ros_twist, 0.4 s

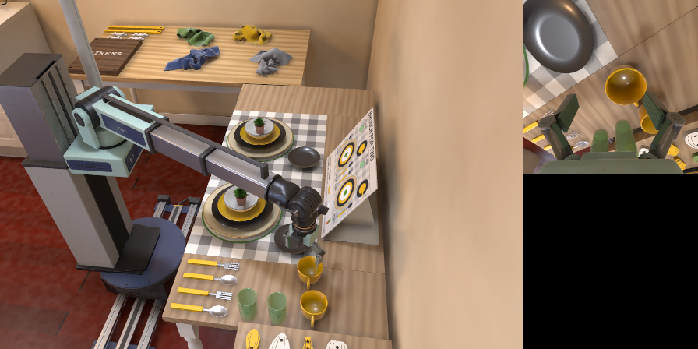R 821 -410 101, 1 3 -100, 86 -51 -1, 96. Camera 855 -1214 1181, -13 72 -68, 99 14 -4

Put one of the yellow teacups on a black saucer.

twist: {linear: {x: 0.034, y: -0.036, z: -0.012}, angular: {x: -0.02, y: 0.02, z: 0.00}}
gripper: {position: 0.096}
